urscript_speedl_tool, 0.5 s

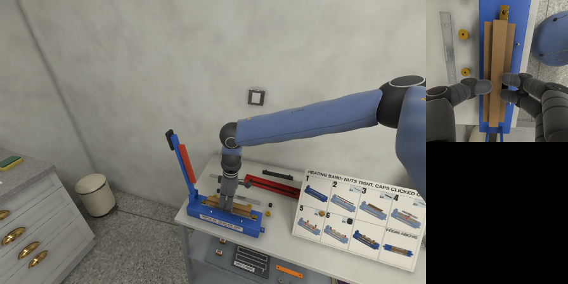R 67 661 525, 0 100 1, -34 1 -94, 13, tips 0 -19 158, 15 16 160, -15 16 160. Camera 767, 0 54 84, 100 0 0

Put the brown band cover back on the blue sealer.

speedl(in_tool([0.001, 0.009, 0.012, 0.00, 0.00, 0.02]), a=5)
rq_move(255)
set_thumb([0.000, 0.000, 0.000])
set_index([0.000, 0.000, 0.000])
set_middle([0.000, 0.000, 0.000])
